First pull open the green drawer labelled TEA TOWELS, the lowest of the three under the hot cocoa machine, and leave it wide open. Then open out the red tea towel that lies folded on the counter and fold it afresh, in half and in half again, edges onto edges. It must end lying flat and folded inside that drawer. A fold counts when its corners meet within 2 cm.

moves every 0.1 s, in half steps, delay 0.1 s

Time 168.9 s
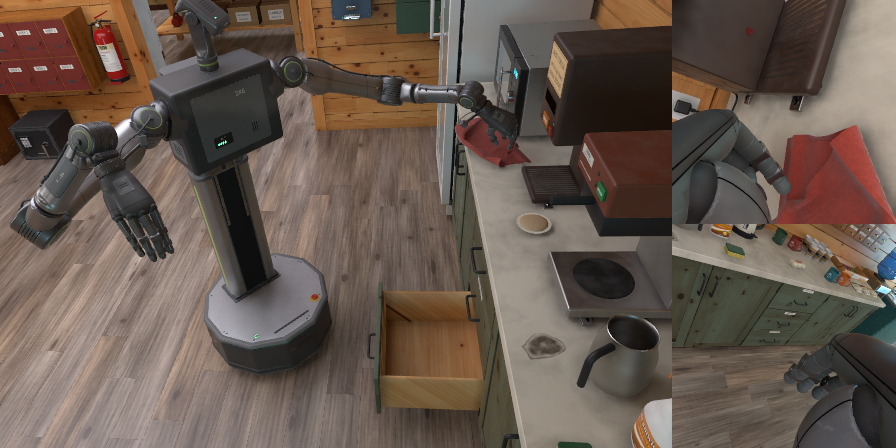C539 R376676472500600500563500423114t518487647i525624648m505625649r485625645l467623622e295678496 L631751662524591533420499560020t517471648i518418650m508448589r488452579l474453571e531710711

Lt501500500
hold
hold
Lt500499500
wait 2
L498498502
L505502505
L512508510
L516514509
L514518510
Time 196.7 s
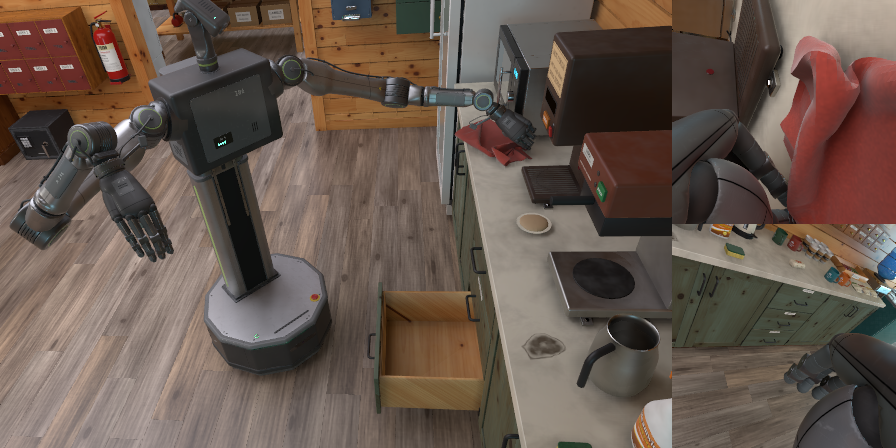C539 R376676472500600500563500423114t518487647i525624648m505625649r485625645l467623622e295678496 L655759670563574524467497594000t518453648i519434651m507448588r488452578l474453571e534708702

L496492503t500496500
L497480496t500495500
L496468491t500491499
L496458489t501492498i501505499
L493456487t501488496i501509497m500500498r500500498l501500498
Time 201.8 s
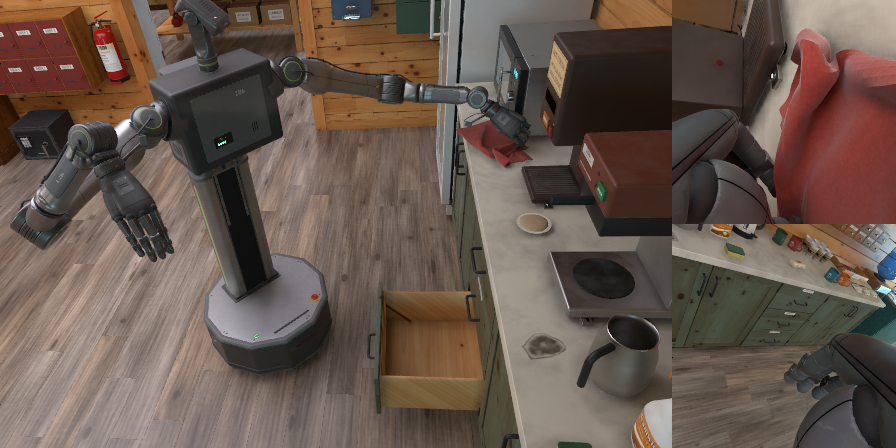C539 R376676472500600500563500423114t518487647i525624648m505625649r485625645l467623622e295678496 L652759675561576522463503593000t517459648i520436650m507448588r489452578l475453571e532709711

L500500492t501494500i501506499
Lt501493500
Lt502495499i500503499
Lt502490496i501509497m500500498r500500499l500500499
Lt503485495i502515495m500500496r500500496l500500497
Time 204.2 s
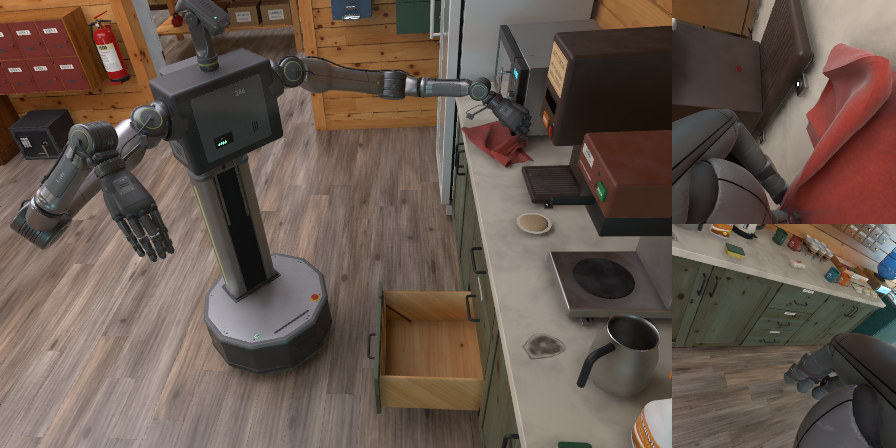C539 R376676472500600500563500423114t518487647i525624648m505625649r485625645l467623622e295678496 L652749673561577522463503593000t515456649i520439649m507447575r488449566l474450561e533705713

L463446456506492497500
L456438449506490497500
L451436444506492497500
L446440443505492495500
L442444444505494495500
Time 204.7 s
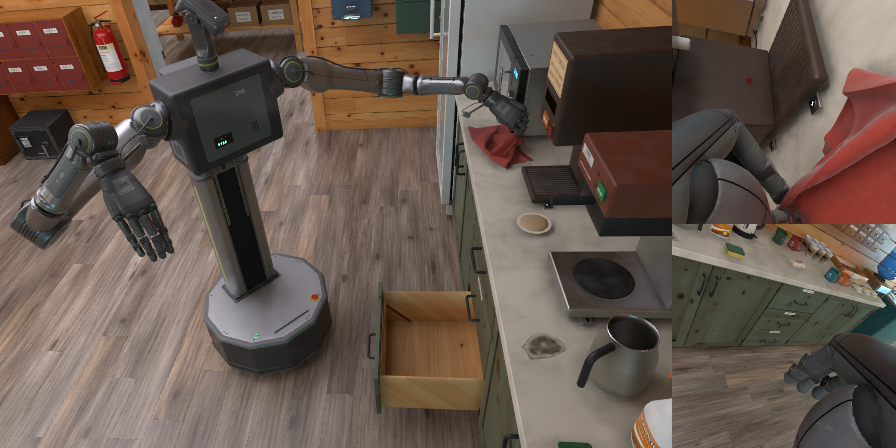C539 R376676472500600500563500423114t518487647i525624648m505625649r485625645l467623622e295678496 L645739664561574527458501591000t515456649i520439649m507447575r488449566l474450561e531704717

L438448445503494493500
L437450445503496493500
L435452445503496493500
L440456450503496493500
L447464457503496495500
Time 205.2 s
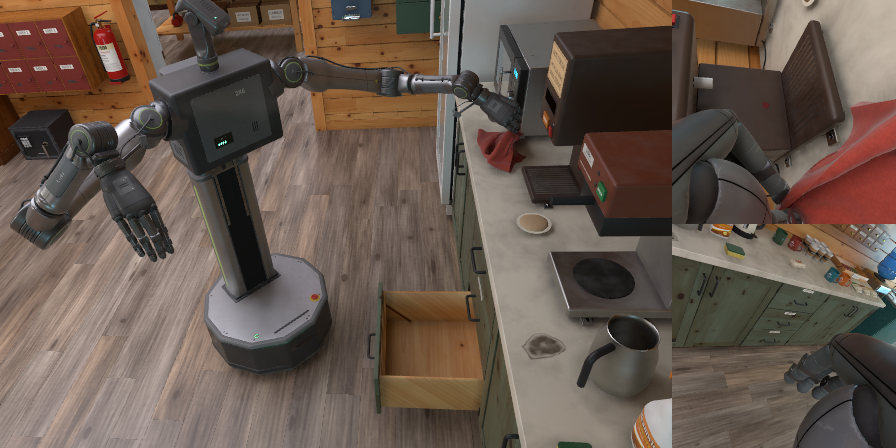C539 R376676472500600500563500423114t518487647i525624648m505625649r485625645l467623622e295678496 L634730653563571531455500590000t515456649i520439649m507447575r488449566l474450561e531705718

L464474472
hold
L491492494
L496496499
hold
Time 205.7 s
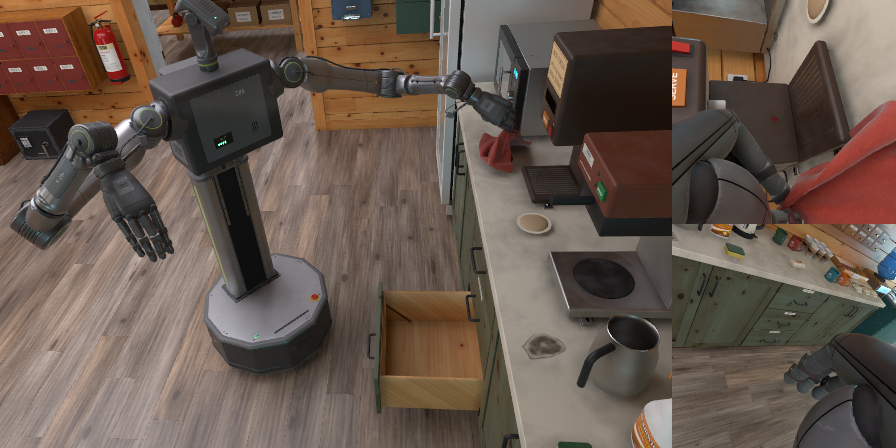C539 R376676472500600500563500423114t518487647i525624648m505625649r485625645l467623622e295678496 L629726649564569533454500589000t515456649i520439649m507447575r488449566l474450561e531706717

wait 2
L489478506
L480456514
L470432522
L463418528
L461410528
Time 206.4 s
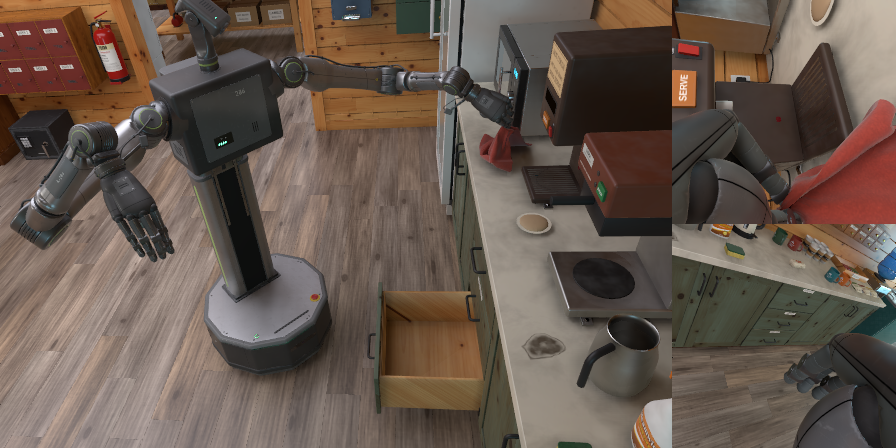C539 R376676472500600500563500423114t518487647i525624648m505625649r485625645l467623622e295678496 L626720650564569533454500589000t515456649i520439649m507447575r488449566l474450561e531699723

L463406528
L468402526
L472402526
L476398523
L476398523
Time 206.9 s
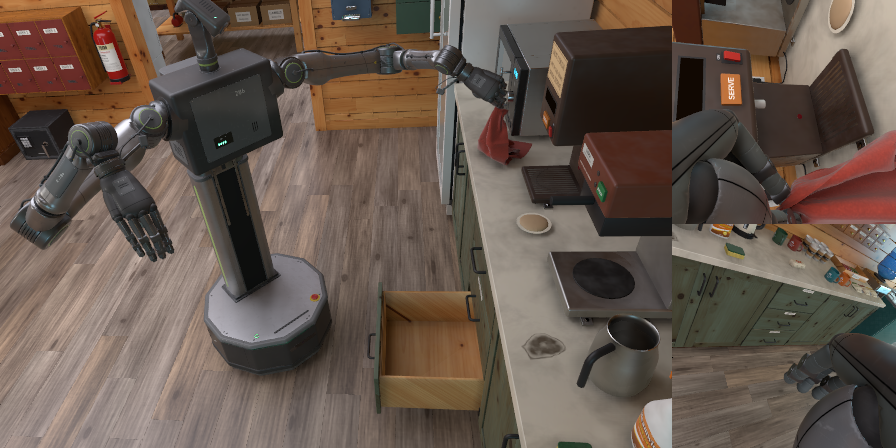C539 R376676472500600500563500423114t518487647i525624648m505625649r485625645l467623622e295678496 L620702655564569533454500589000t515456649i520439649m507447575r488449566l474450561e530680731

L478398523
L480400522
L483412519
L485428515
L490452510
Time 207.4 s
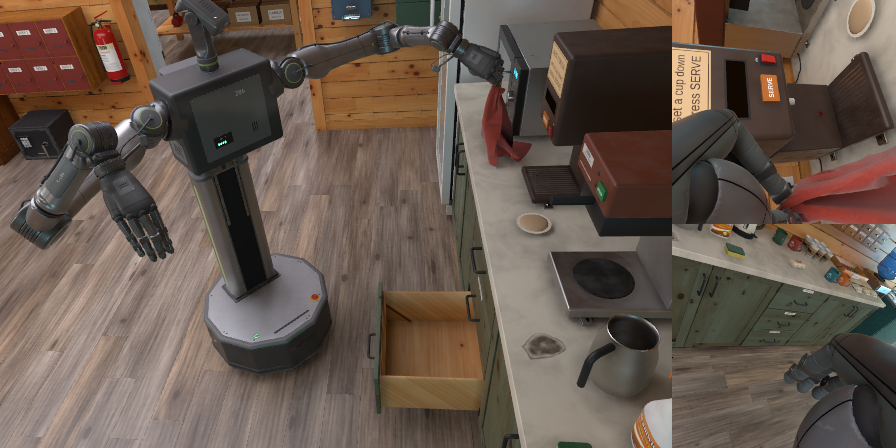C539 R376676472500600500563500423114t518487647i525624648m505625649r485625645l467623622e295678496 L617684659564569533454500589000t515456649i520439649m507447575r488449566l474450561e528662735

hold
hold
hold
hold
hold
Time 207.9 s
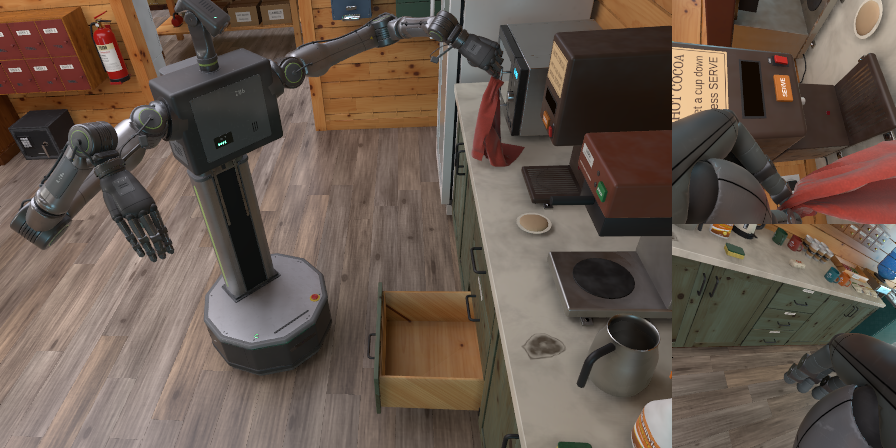C539 R376676472500600500563500423114t518487647i525624648m505625649r485625645l467623622e295678496 L616680660564570533454500589000t515456649i520439649m507447575r488449566l474450561e528660736

hold
hold
hold
hold
hold
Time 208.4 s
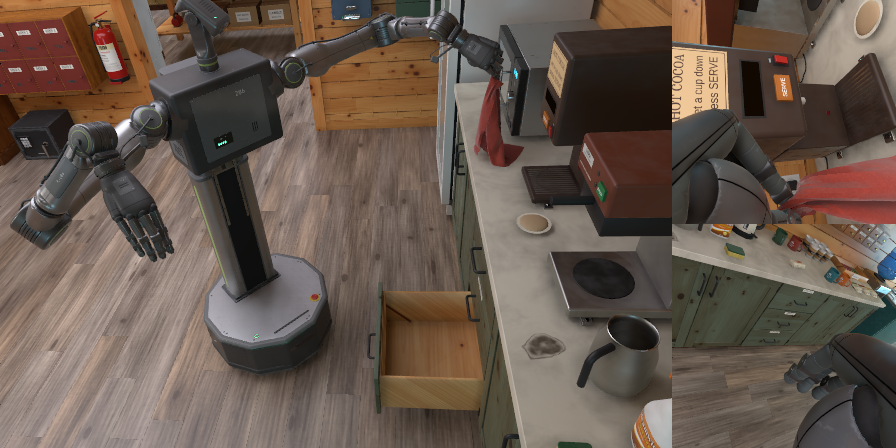C539 R376676472500600500563500423114t518487647i525624648m505625649r485625645l467623622e295678496 L616680660564570533454500589000t515456649i520439649m507447575r488449566l474450561e528660736

hold
hold
hold
hold
hold
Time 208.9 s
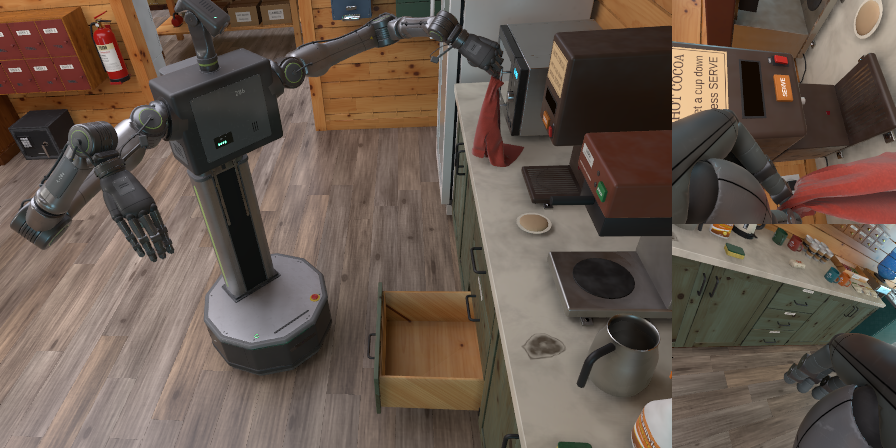C539 R376676472500600500563500423114t518487647i525624648m505625649r485625645l467623622e295678496 L616680660564570533454500589000t515456649i520439649m507447575r488449566l474450561e528660736

hold
hold
hold
hold
hold
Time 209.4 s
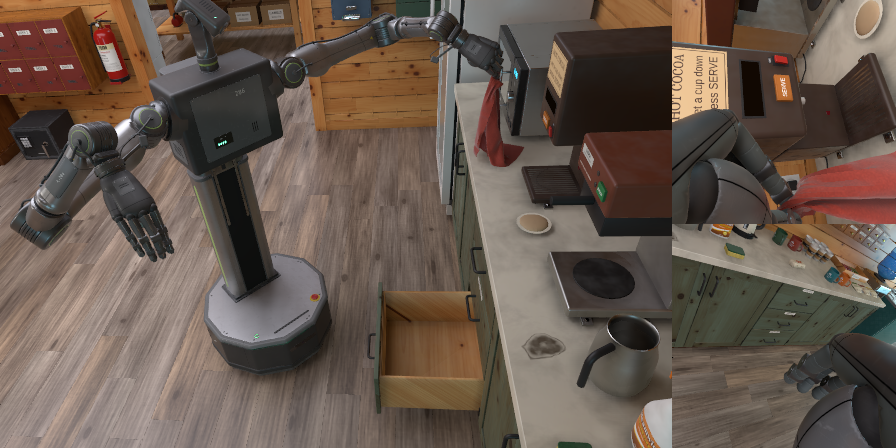C539 R376676472500600500563500423114t518487647i525624648m505625649r485625645l467623622e295678496 L616680660564570533454500589000t515456649i520439649m507447575r488449566l474450561e528660736

hold
hold
hold
hold
hold
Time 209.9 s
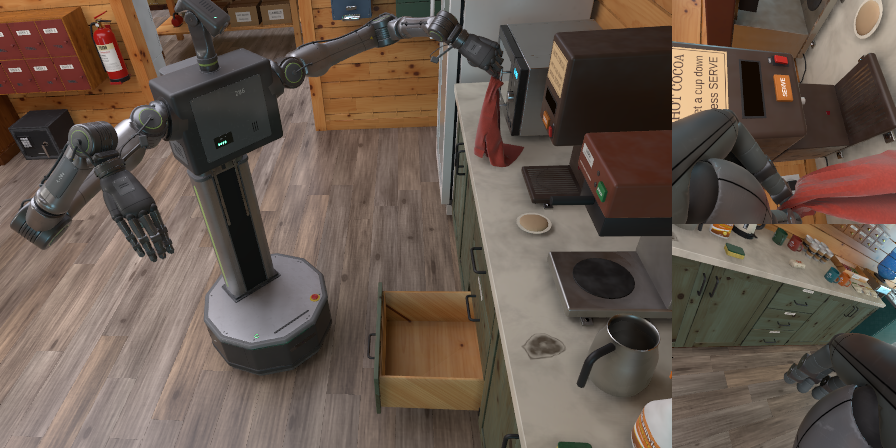C539 R376676472500600500563500423114t518487647i525624648m505625649r485625645l467623622e295678496 L616680660564570533454500589000t515456649i520439649m507447575r488449566l474450561e528660736

hold
hold
hold
hold
hold
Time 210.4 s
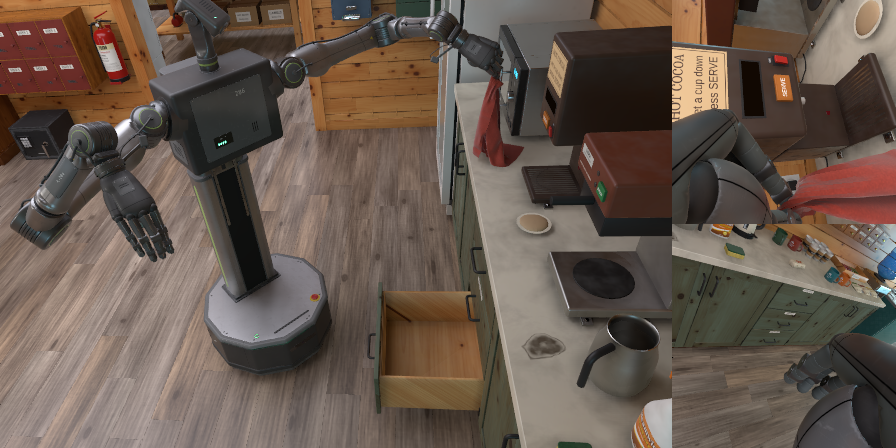C539 R376676472500600500563500423114t518487647i525624648m505625649r485625645l467623622e295678496 L616680660564570533454500589000t515456649i520439649m507447575r488449566l474450561e528660736

hold
hold
hold
hold
hold
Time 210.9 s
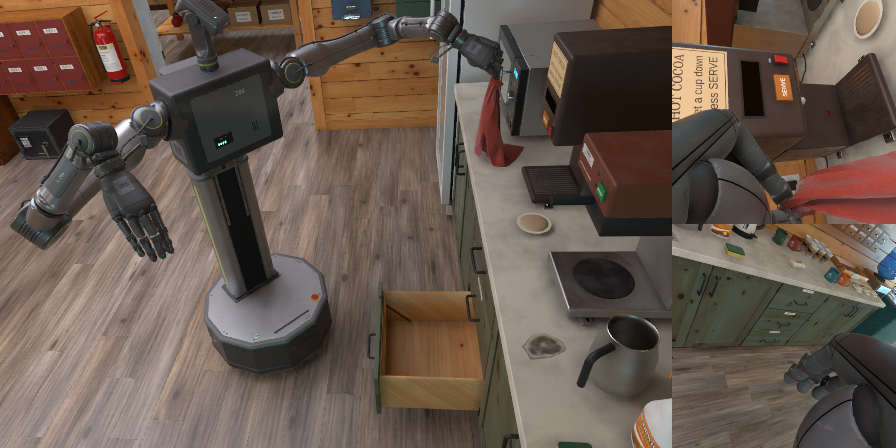C539 R376676472500600500563500423114t518487647i525624648m505625649r485625645l467623622e295678496 L616680660564570533454500589000t515456649i520439649m507447575r488449566l474450561e528660736

hold
hold
hold
hold
hold
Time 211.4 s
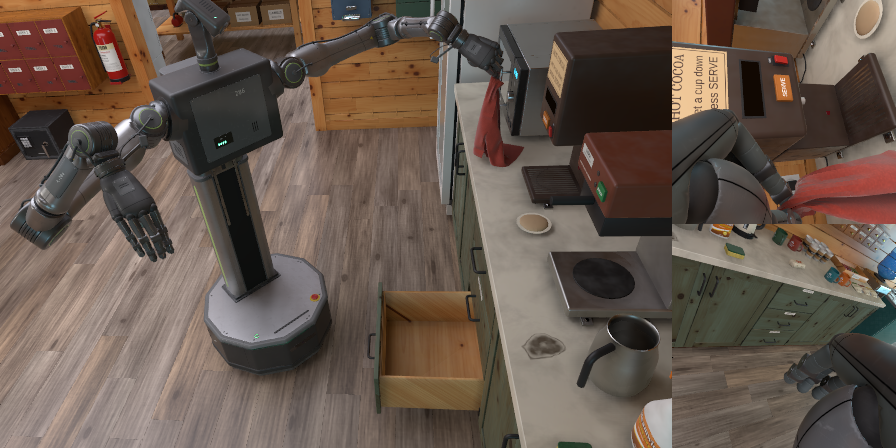C539 R376676472500600500563500423114t518487647i525624648m505625649r485625645l467623622e295678496 L616680660564570533454500589000t515456649i520439649m507447575r488449566l474450561e528660736

hold
hold
hold
hold
hold
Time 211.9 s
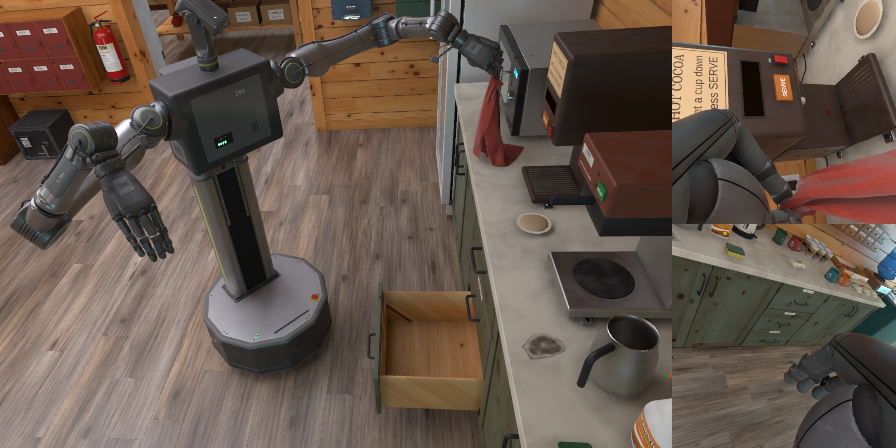C539 R376676472500600500563500423114t518487647i525624648m505625649r485625645l467623622e295678496 L616680660564570533454500589000t515456649i520439649m507447575r488449566l474450561e528660736

hold
hold
hold
hold
hold
hold
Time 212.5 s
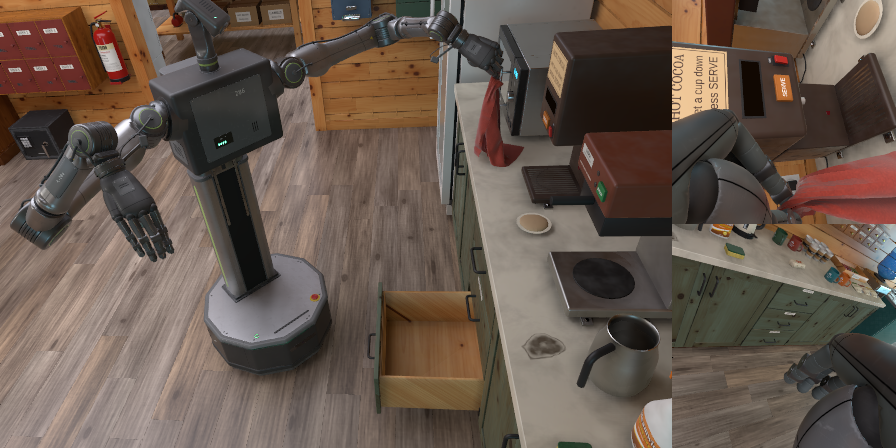C539 R376676472500600500563500423114t518487647i525624648m505625649r485625645l467623622e295678496 L616680660564570533454500589000t515456649i520439649m507447575r488449566l474450561e528660736

hold
hold
hold
hold
hold
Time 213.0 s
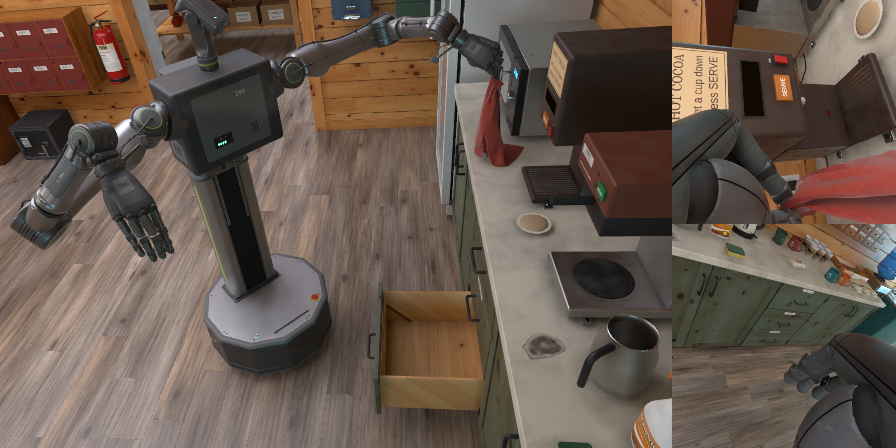C539 R376676472500600500563500423114t518487647i525624648m505625649r485625645l467623622e295678496 L616680660564570533454500589000t515456649i520439649m507447575r488449566l474450561e528660736

hold
hold
hold
hold
L495480497
L496462491500502500500
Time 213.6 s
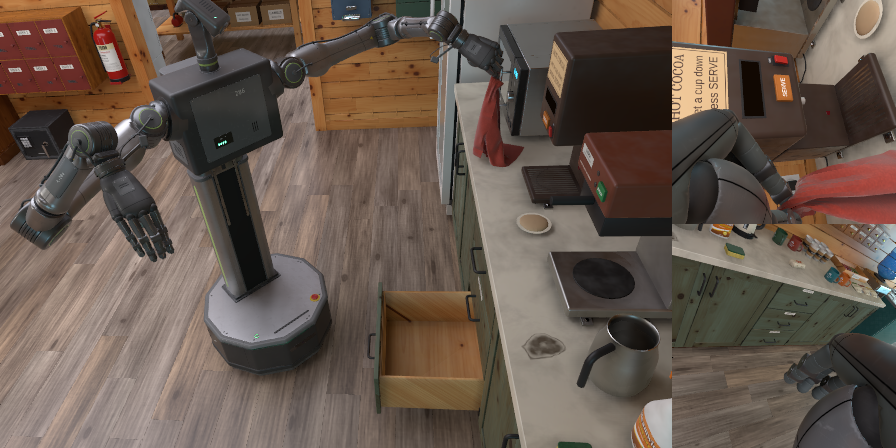C539 R376676472500600500563500423114t518487647i525624648m505625649r485625645l467623622e295678496 L616680660564570533454500589000t515456649i520439649m507447575r488449566l474450561e528660736

L497442484
L498430480500504500500
L497424476
L495422472500504498500
L492422467500504498500
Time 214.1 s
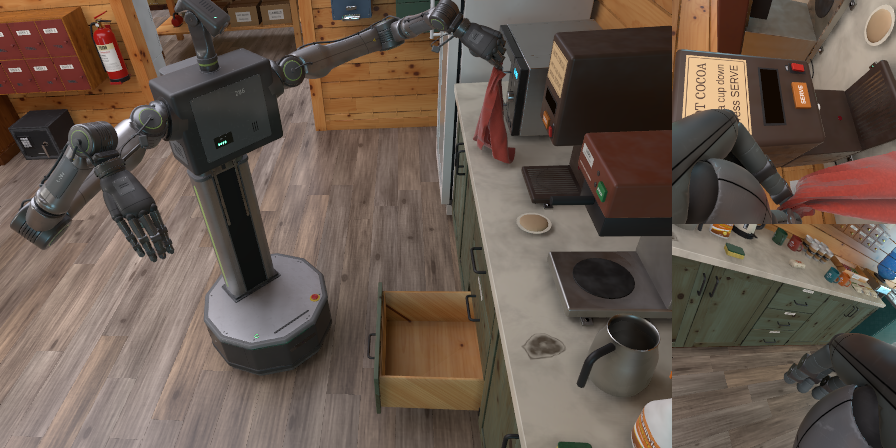C539 R376676472500600500563500423114t518487647i525624648m505625649r485625645l467623622e295678496 L617668655564570532456500590000t515456649i520439649m507447575r488449566l474450561e533663728

L489424461
L485430454500504500500
L482436448500504500500
L479444441502506500500
L474448438502506498500
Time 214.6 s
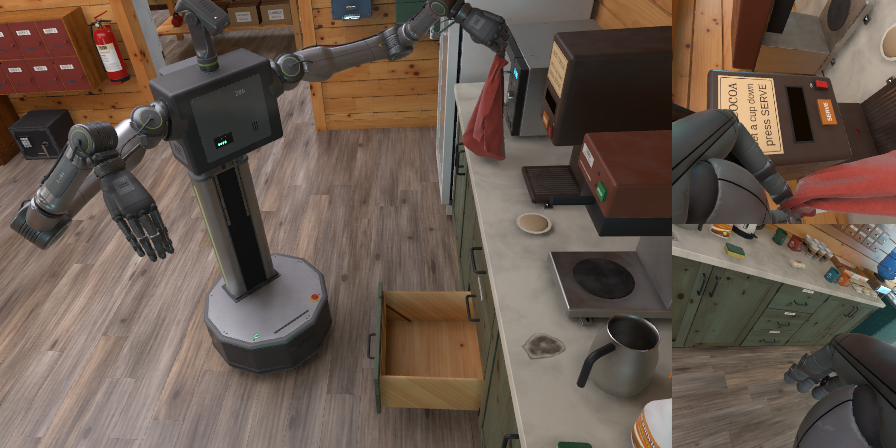C539 R376676472500600500563500423114t518487647i525624648m505625649r485625645l467623622e295678496 L615655647565570530459500591000t515456649i520439649m507447575r488449566l474450561e539666713

L471452434500506498500
L471456434500506500500
L471460436
L475464442500504500500
L478468449500504500500
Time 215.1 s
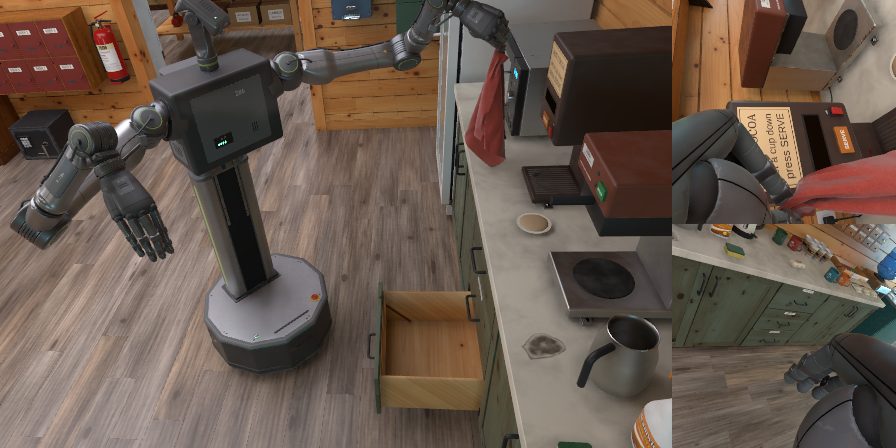C539 R376676472500600500563500423114t518487647i525624648m505625649r485625645l467623622e295678496 L610647634566570527462500592000t515456649i520439649m507447575r488449566l474450561e544668696

L482472461
L487480476
L491488487
hold
hold
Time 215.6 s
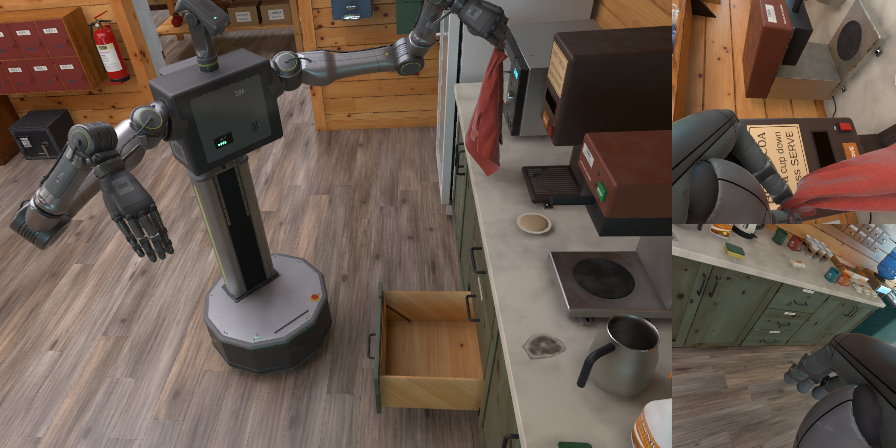C539 R376676472500600500563500423114t518487647i525624648m505625649r485625645l467623622e295678496 L608644628567570526463500593000t515456649i520439649m507447575r488449566l474450561e545668688

hold
hold
hold
hold
L499500504
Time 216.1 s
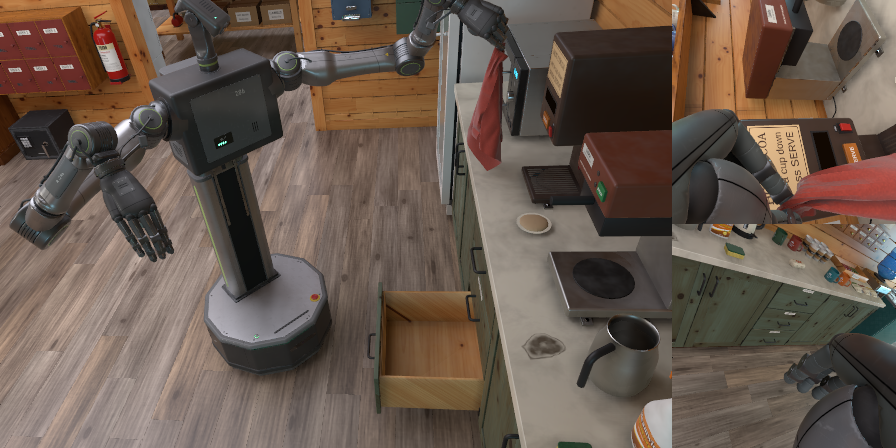C539 R376676472500600500563500423114t518487647i525624648m505625649r485625645l467623622e295678496 L608644628567570526463500593000t515456649i520439649m507447575r488449566l474450561e545668687

hold
hold
hold
hold
hold
